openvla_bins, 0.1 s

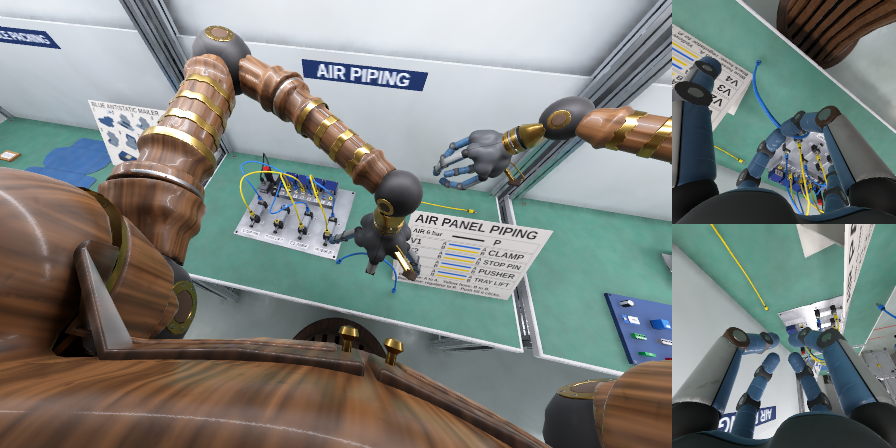R 334 -160 707, -46 19 87, -88 -2 -47, 26, tips 0 -23 179, 23 0 179, 0 23 179, -23 0 178. L 110 91 641, 1 51 86, -38 80 -47, 0, tips 0 7 164, 116 0 177, 0 -9 164, -129 0 171. Base. Camera 874, 0 -50 -86

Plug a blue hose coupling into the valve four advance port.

128 128 128 128 128 128 34 128 128 128 128 128 128 128 128 128 128 128 128 128 128 128 128 128 128 0 128 128 128 128 128 128 128 128 128 128 128 128 128 128 128
